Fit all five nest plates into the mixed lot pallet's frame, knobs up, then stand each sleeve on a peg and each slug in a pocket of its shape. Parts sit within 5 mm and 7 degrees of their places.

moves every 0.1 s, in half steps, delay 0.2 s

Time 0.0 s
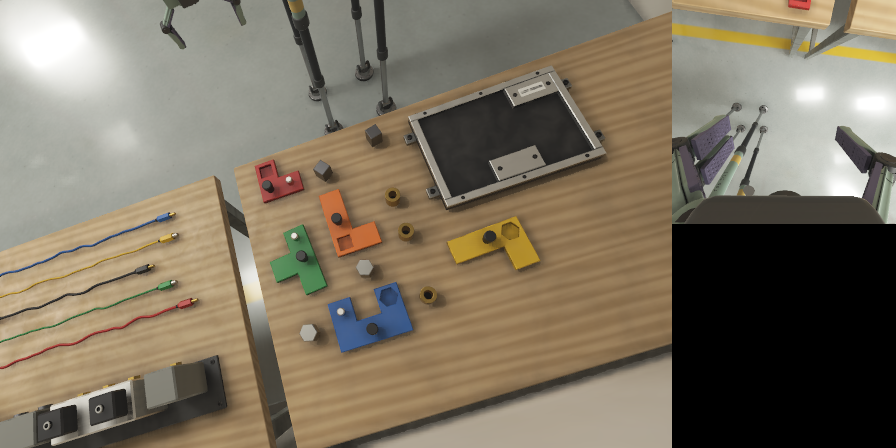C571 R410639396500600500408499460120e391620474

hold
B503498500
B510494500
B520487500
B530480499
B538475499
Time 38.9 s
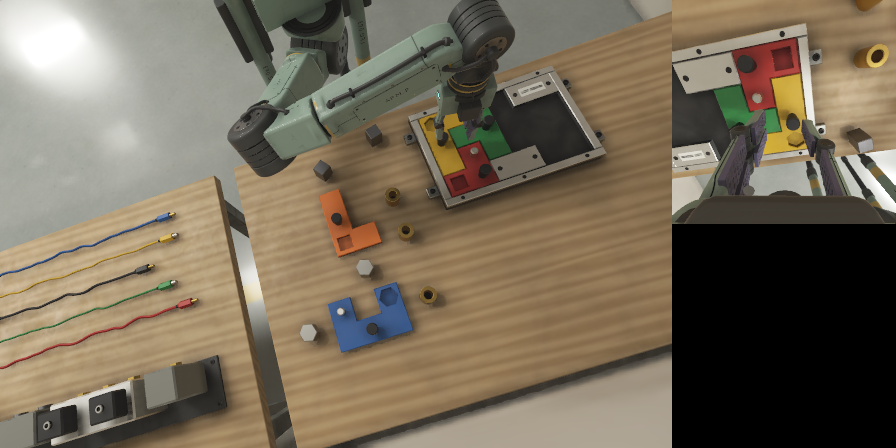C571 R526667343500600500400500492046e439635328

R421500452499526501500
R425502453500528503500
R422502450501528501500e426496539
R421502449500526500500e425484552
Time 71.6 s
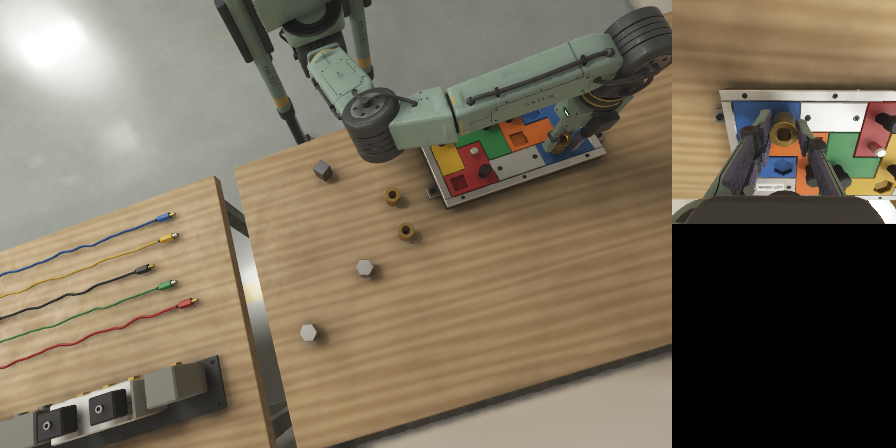C571 R580676339499600500404499470031e493636331

R501512499
R501514499
R501512499
R500508500
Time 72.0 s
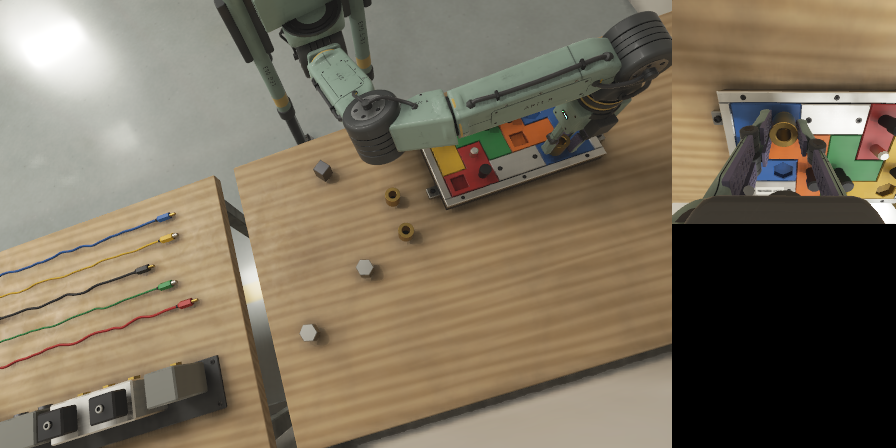C571 R581678339499600500404499470031e493637331

R500502500
hold
hold
hold
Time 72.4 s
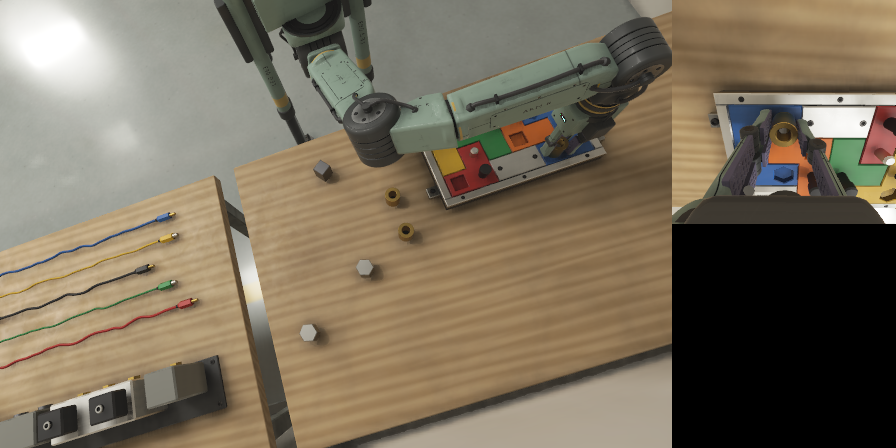C571 R581679339499600500404499470031e493638330

hold
hold
R500502500
hold
hold
R500502500500500500525
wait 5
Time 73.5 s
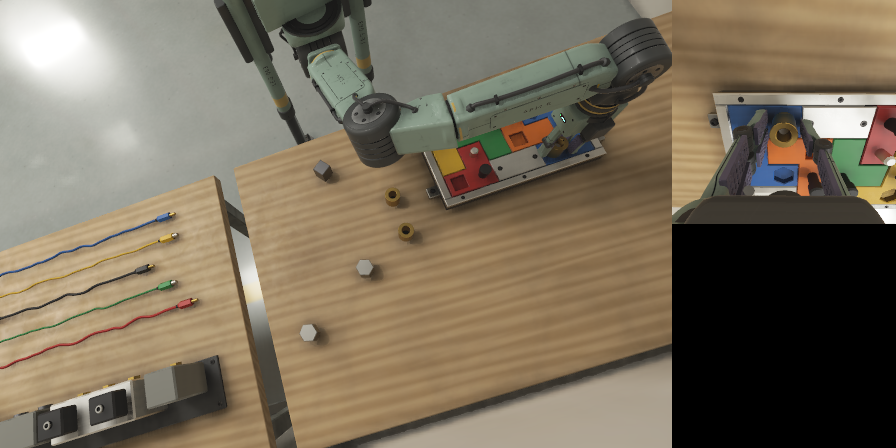C571 R581679339499600500404499470051e493638330

hold
hold
R500486500
R499468499e499480510
R490444496
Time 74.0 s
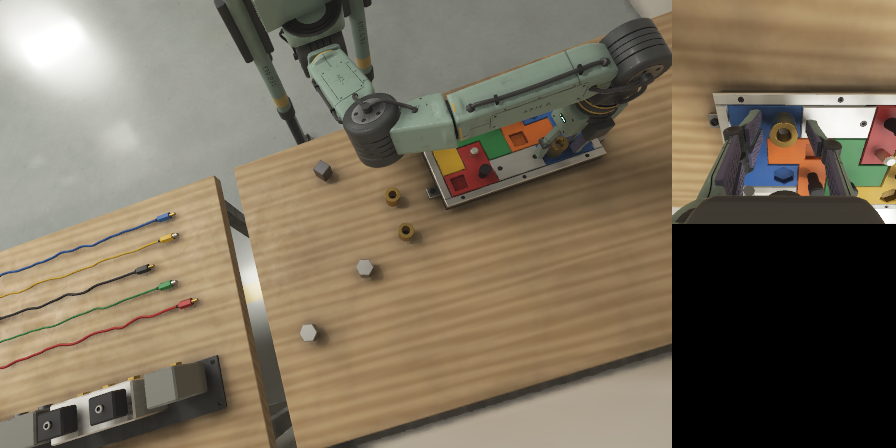C571 R580679339499600500404499470056e493638330

R476434490
R453452476
R429478460e431488481
R417494453
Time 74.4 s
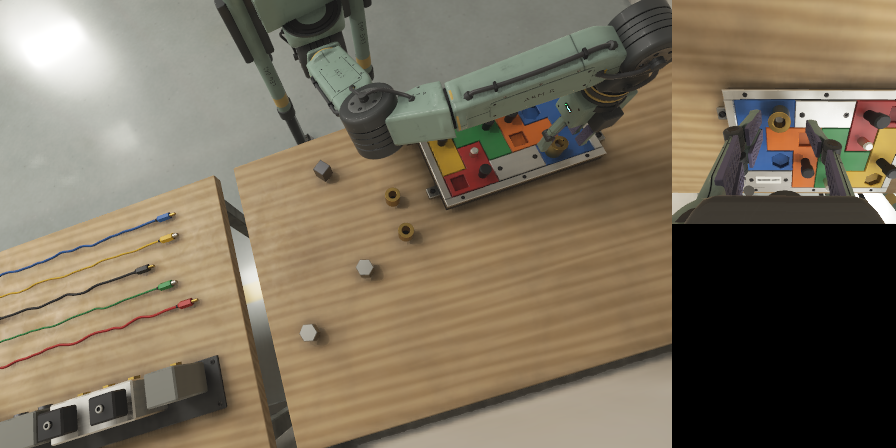C571 R575667336500600500404500470056e489632331

R412496455
R415502460e418504483
R419506462
R419504462
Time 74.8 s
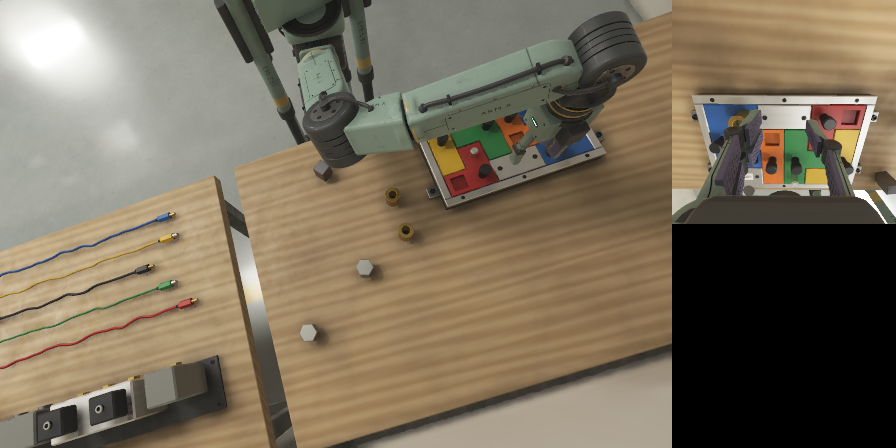C571 R557666327500600500404500470056e471632327

R417502459
R415502457e421508500
R414500456
R414500453
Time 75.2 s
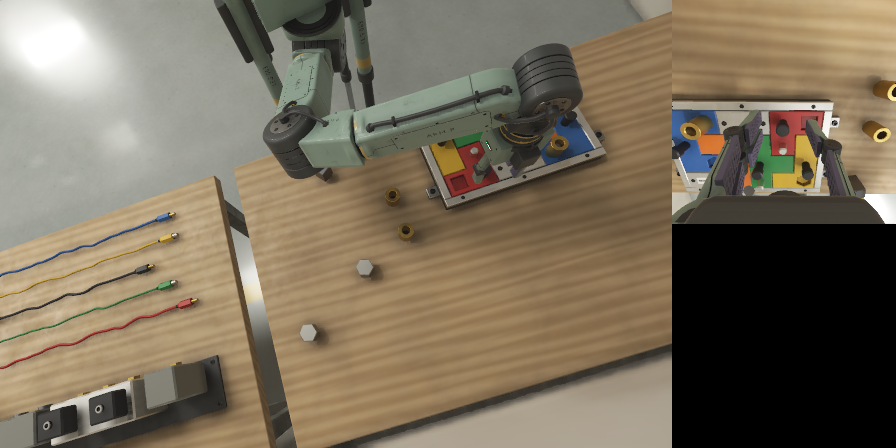C571 R542667320500600500404500470056e454635325

R417502453
R418502455e434510510
R418500455
R417504453e435496522
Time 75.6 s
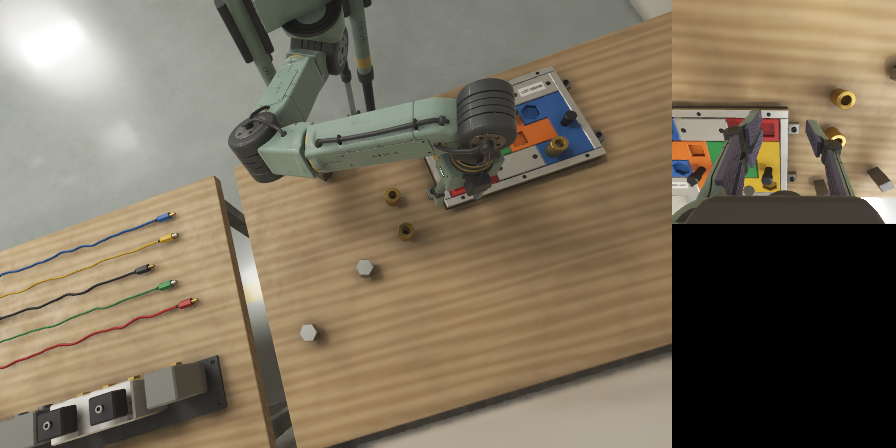C571 R522667309500600500404500470056e439638326

R425518456e439490527
R448544467
R470570482
R490574493e479534499
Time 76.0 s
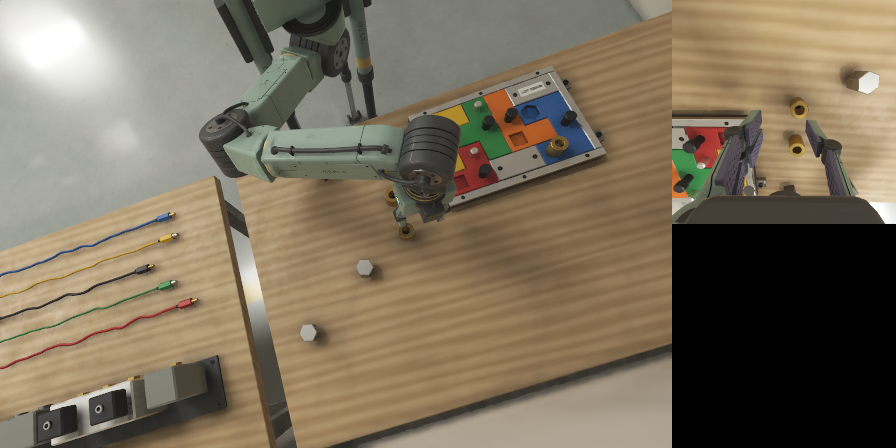C571 R506671300500600500404500470056e426639331

R499562499
R501542501
R500528503
hold
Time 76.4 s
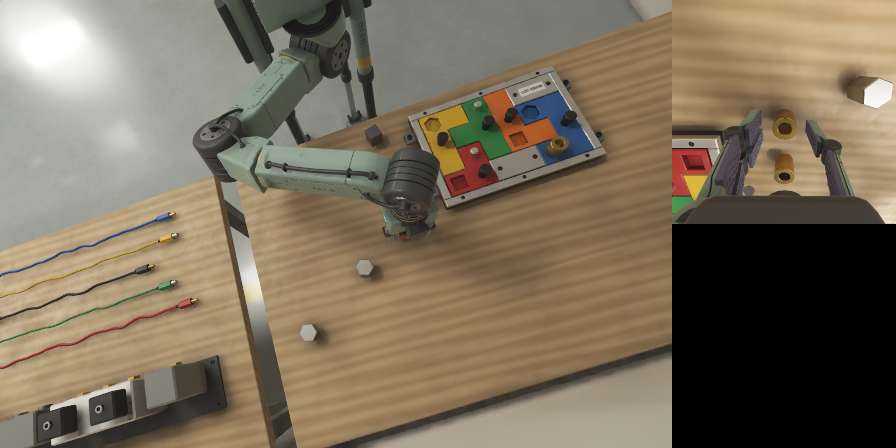C571 R505684299499600500404499470056e423645330

R499504501
hold
hold
hold
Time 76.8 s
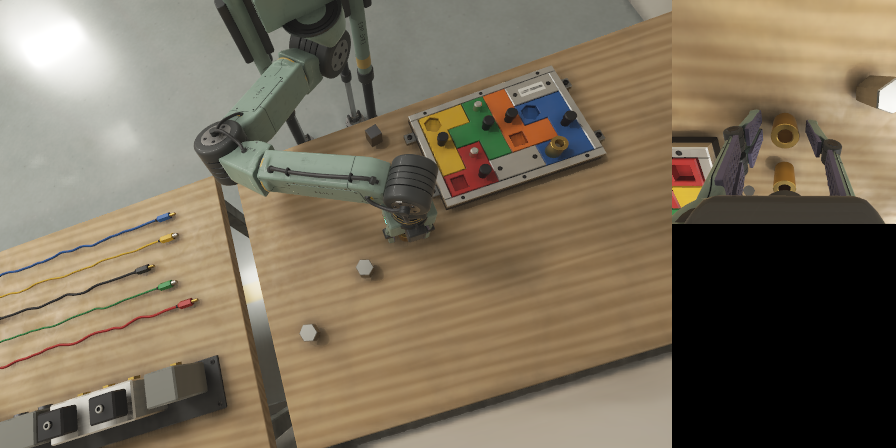C571 R505686299499600500404499470056e422646330

R501500501500500500460
R500500500500500500460
R500500500500500500460
R500500500500500500460
R500500500500500500462
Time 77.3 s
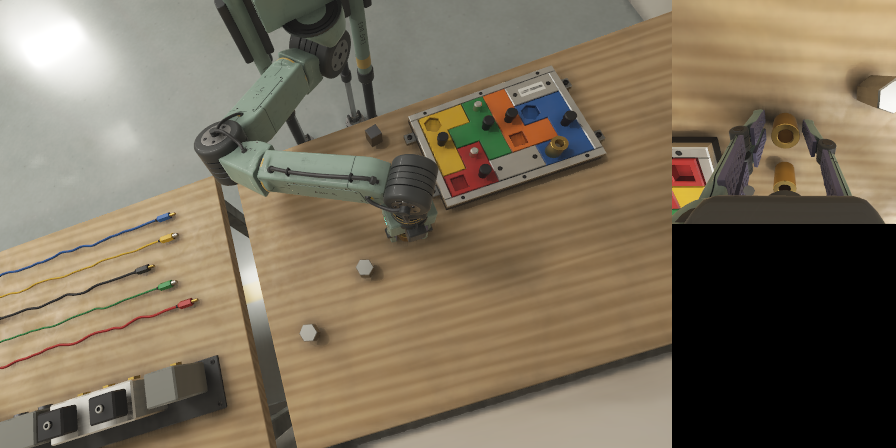C571 R505686299499600500404499470039e422646330

hold
hold
hold
hold
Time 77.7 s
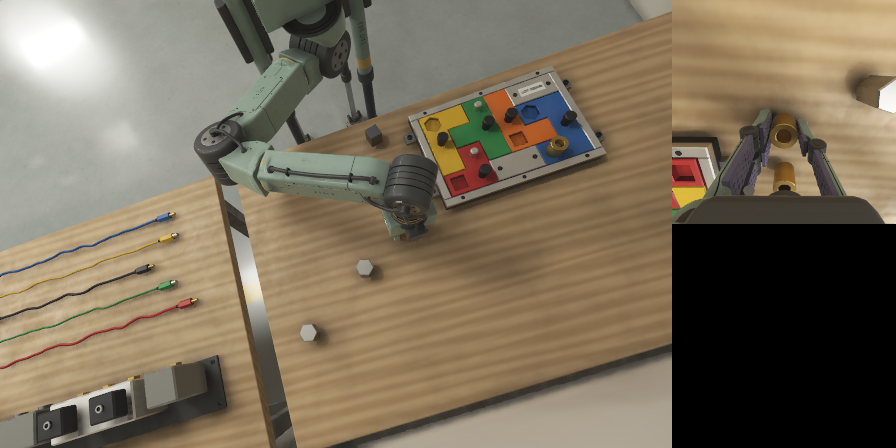C571 R505686299499600500404499470032e422646330

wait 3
R500486500
R500468500
R501444501e508468506
R504426504
R514420514
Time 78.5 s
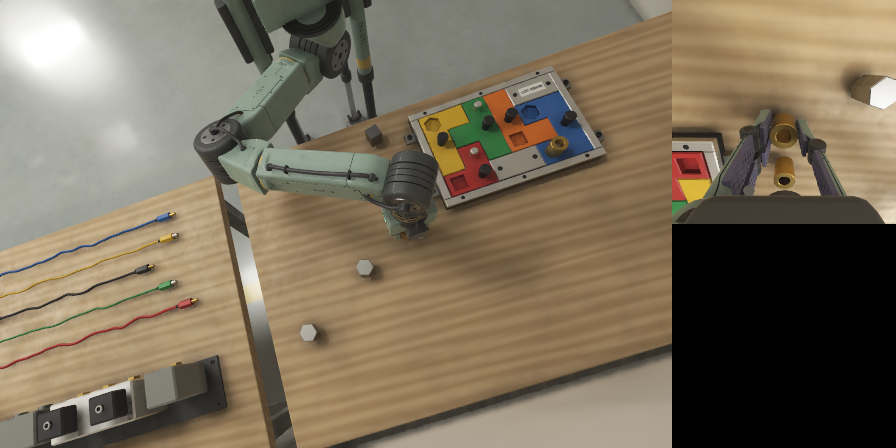C571 R505680299500600500404500471031e423643330

R525426526
R542452543e534464503
R558478558
R562494565
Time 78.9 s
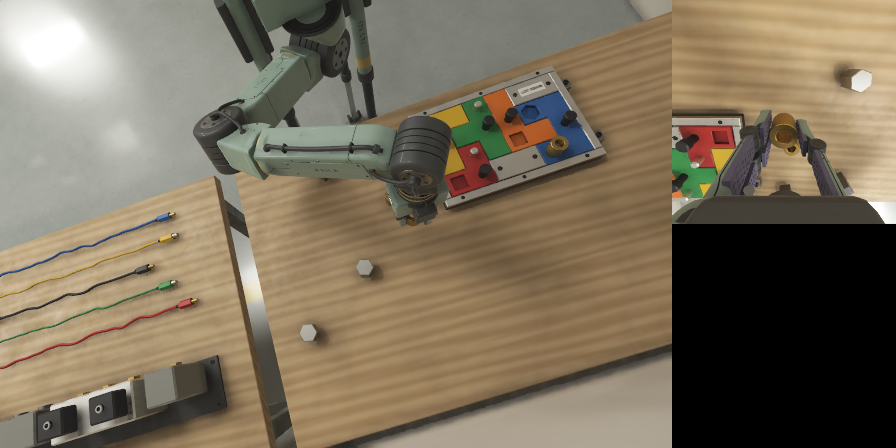C571 R510666305500600500404500470031e429635331

R562498571e538482496
R558498569
R556500568
R561500567e547482499
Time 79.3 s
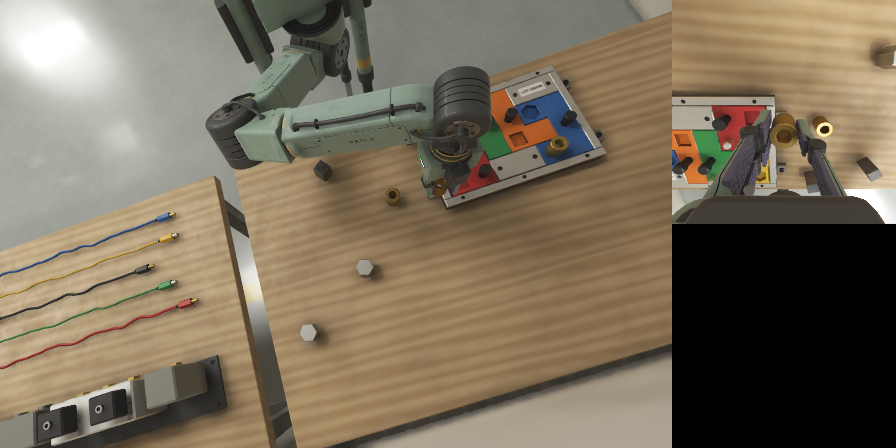C571 R525665321499600499404499471032e438630330

R565500565
R562502565e562504486
R554510560
R537528543
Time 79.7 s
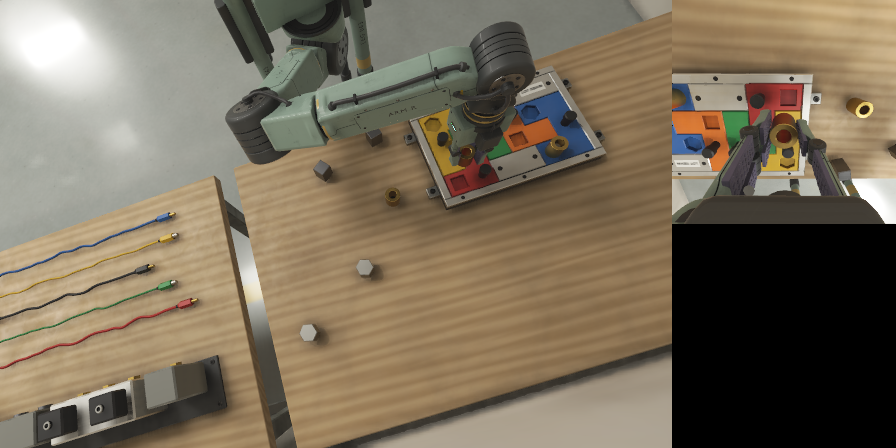C571 R538666335499600500404499470031e450628329

R520540523
R504538507
R499526501
R497510500
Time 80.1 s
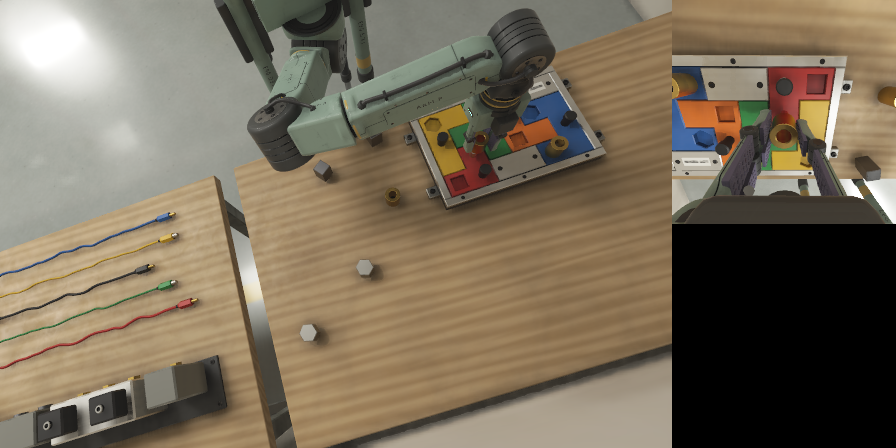C571 R542673340499600500404499471031e455631327

R500502500
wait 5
R497498500
hold
R497502500
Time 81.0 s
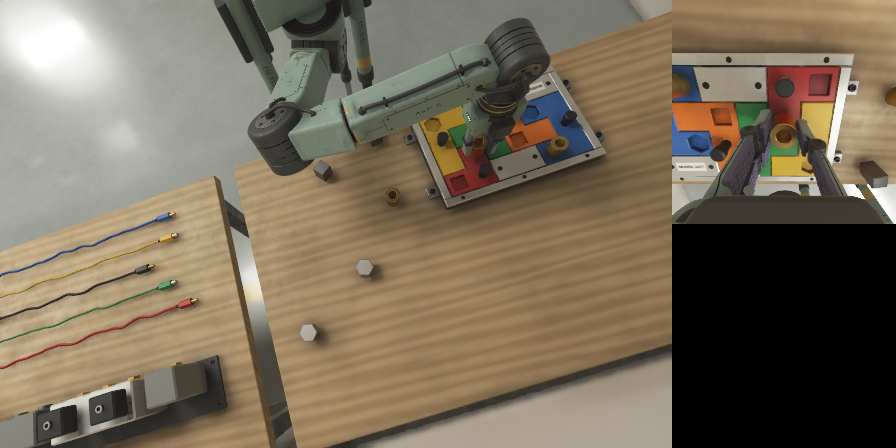C571 R542674340499600500404499471031e454632326

R500508500
R500510500
R500508500
hold
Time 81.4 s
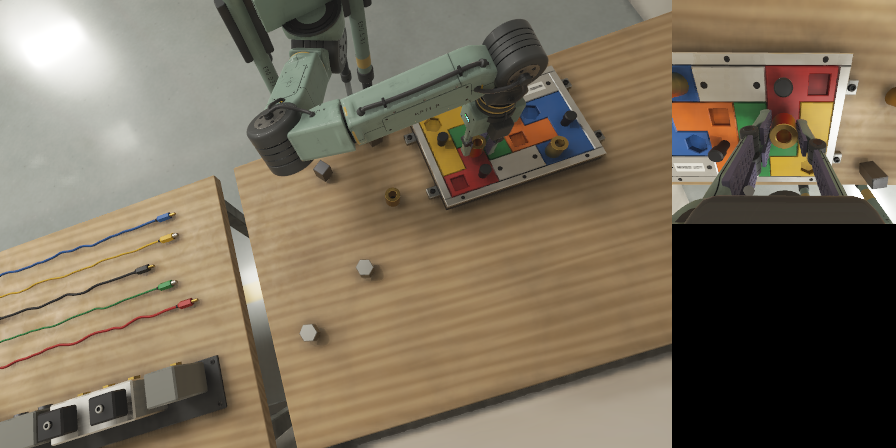C571 R541675340499600500404499471031e454633326

hold
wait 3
R500500500
R500504500
R500508500
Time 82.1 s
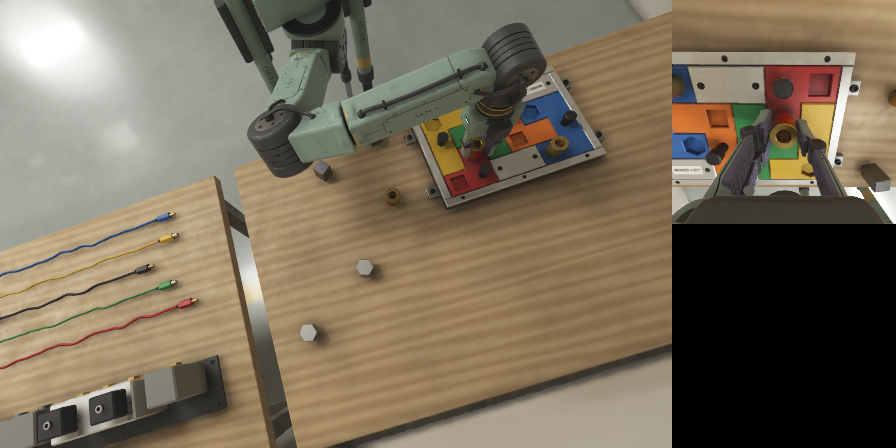C571 R541676340499600500404499470031e454633326

R501512501
R500512500
R500512500
hold
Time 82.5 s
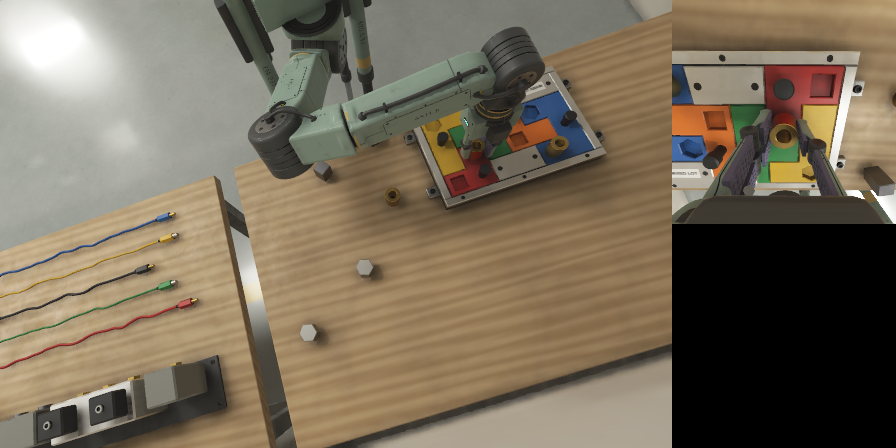C571 R541679340499600500404499470031e454634325

hold
hold
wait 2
R499500499500500500524
hold
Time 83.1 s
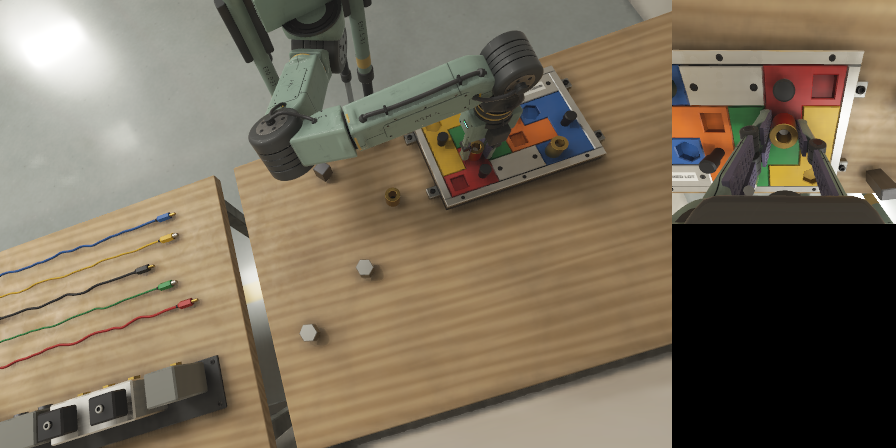C571 R541679340499600500404499470031e454635325

hold
hold
hold
hold
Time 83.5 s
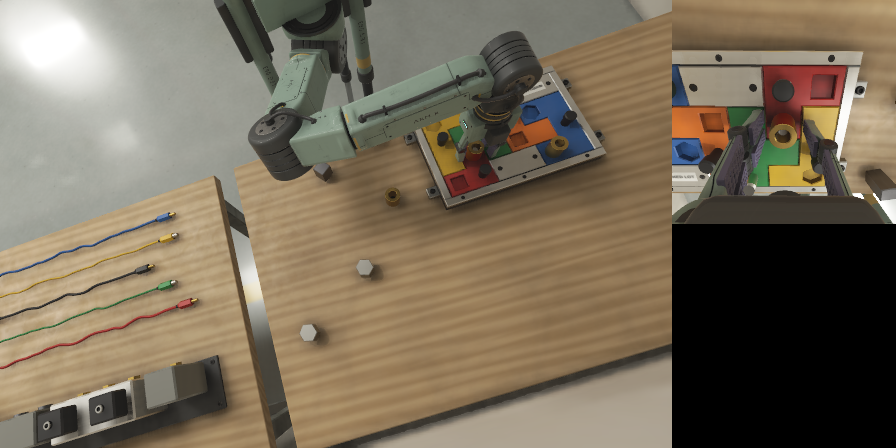C571 R541679340500600500404499470056e454635325

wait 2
R501486501
R499466501
R489444497
R473436490
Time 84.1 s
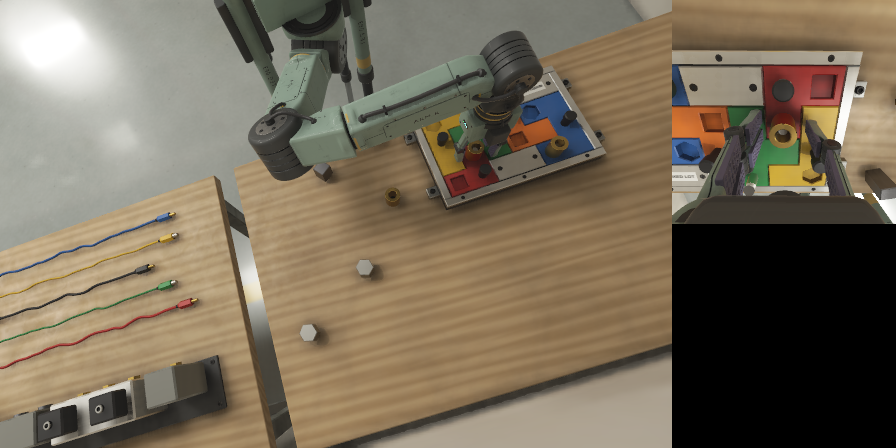C571 R541677340499600500404499470056e454633326

R446454477
R424482463e426508508
R417498459
R418498460
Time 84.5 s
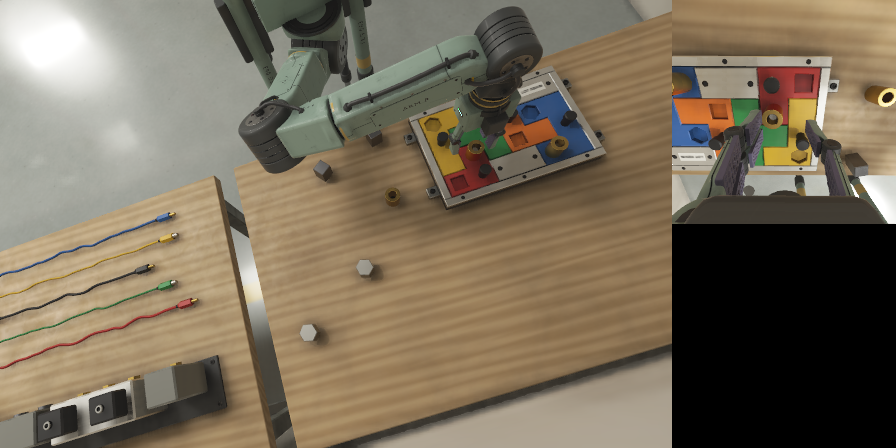C571 R531667335500600500404500470056e445632328

R419496459
R418500457e429520517
R417508459e421506531
R419520462e422500538
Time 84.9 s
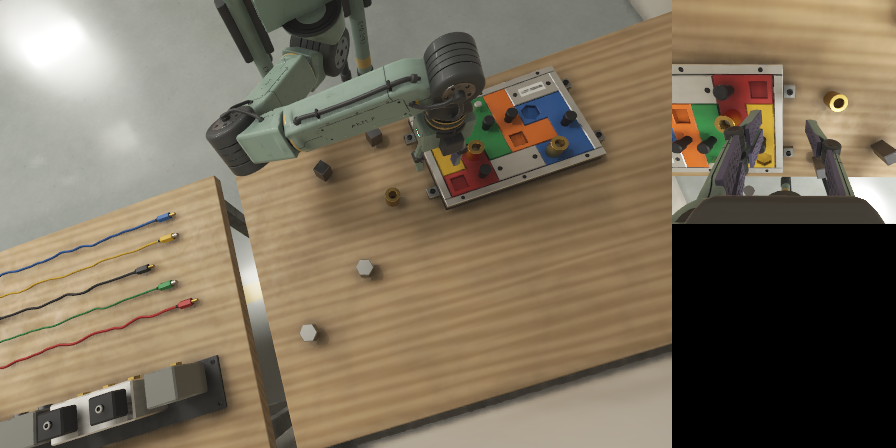C571 R515666327500600500404500470056e429637330

R441544472
R463570483
R480574491e472538503
R489562497
